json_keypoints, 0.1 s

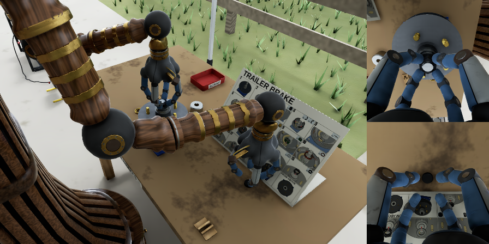R 545 -468 64, 0 0 -100, 71 70 0, 53, tips 0 -36 178, 36 0 179, 0 37 178, -37 0 179. L 441 -97 185, 0 0 -100, -78 -62 0, 32, tips 0 26 179, 26 0 178, 0 -26 179, -26 0 179. Base. Camera 22 -794 797, 45 60 -66, 81 -59 0
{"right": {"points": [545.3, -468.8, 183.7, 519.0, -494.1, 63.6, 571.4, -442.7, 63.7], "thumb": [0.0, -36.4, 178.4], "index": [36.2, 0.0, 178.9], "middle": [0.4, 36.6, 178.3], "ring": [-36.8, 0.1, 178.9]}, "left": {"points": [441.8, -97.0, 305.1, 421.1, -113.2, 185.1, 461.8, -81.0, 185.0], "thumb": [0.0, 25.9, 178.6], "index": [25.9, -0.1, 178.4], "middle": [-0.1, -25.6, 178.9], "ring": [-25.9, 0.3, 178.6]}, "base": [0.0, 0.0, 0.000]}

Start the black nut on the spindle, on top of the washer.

{"right": {"points": [545.3, -468.8, 183.7, 519.0, -494.2, 63.6, 571.4, -442.7, 63.7], "index": [36.3, 0.0, 178.9], "ring": [-36.2, 0.1, 178.9]}, "left": {"points": [441.7, -97.1, 304.0, 424.3, -104.1, 184.1, 458.3, -90.0, 184.0], "thumb": [0.0, 13.7, 172.7], "index": [9.0, -2.6, 170.4], "middle": [4.1, -7.6, 169.9], "ring": [-8.8, 4.0, 170.3]}, "base": [0.0, -0.1, 0.000]}
